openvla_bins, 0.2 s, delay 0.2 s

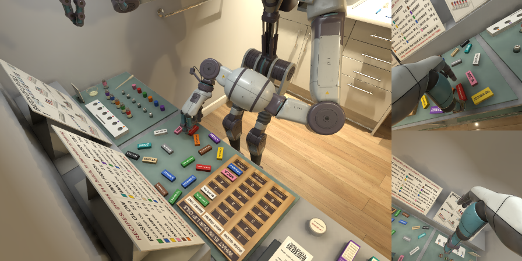R -267 -336 673, 5 70 72, -71 53 -47, 119, tips 21 -13 152, 30 130 154, 6 130 155. L -13 -25 1045, 4 70 72, 60 -59 54, 45, tips 21 -13 153, 22 -102 155, 8 -54 93. Camera 782, -4 -70 -71

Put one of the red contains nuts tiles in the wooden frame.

128 128 128 128 128 128 255 128 128 128 128 128 128 128 128 128 128 133 133 128 128 128 96 128 128 128 128 128 128 128 128 128
